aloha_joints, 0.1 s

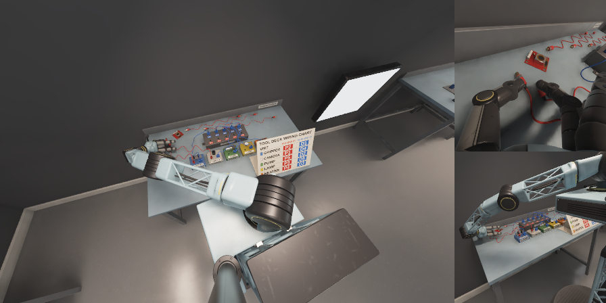R joints -46 100 -24 30 142 -71 17, 870 361 888, 50 -72 -49, -72 -66 23, 22, tips 0 -24 176, 30 124 158, 0 22 178, -30 121 160. Torso joints 754. Camera 4 177 1891, 49 -21 -85, -40 -92 0
[-0.804, 1.742, -0.411, 0.527, 2.474, -1.231, 0.296, 0.14, 0.000, -0.024, 0.176, 0.030, 0.124, 0.158, 0.000, 0.022, 0.178, -0.030, 0.121, 0.160, 0.754]

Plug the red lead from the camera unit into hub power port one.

[-0.804, 1.741, -0.411, 0.531, 2.473, -1.228, 0.296, 0.06, 0.000, 0.003, 0.164, 0.030, 0.127, 0.155, 0.000, 0.035, 0.179, -0.030, 0.126, 0.156, 0.754]
